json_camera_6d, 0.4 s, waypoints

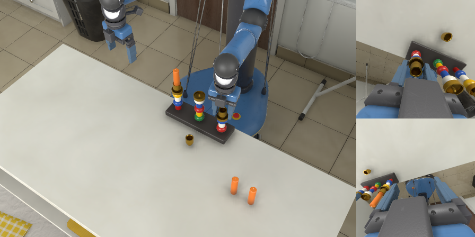R -195 -231 1419, 4 62 78, -74 -50 44, 94. L 155 -21 1406, 4 62 78, -92 -28 27, 44. Camera 1217, -4 -62 -78
{"right": {"position": [-0.195, -0.231, 1.419], "rotation": [-0.667, 0.599, -0.443, -0.744, -0.503, 0.440], "gripper": 0.094}, "left": {"position": [0.155, -0.021, 1.406], "rotation": [-0.386, 0.730, -0.564, -0.922, -0.277, 0.271], "gripper": 0.044}}

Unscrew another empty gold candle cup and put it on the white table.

{"right": {"position": [-0.195, -0.231, 1.419], "rotation": [-0.667, 0.599, -0.443, -0.744, -0.503, 0.440], "gripper": 0.094}, "left": {"position": [0.153, -0.022, 1.405], "rotation": [-0.386, 0.730, -0.565, -0.922, -0.277, 0.271], "gripper": 0.038}}
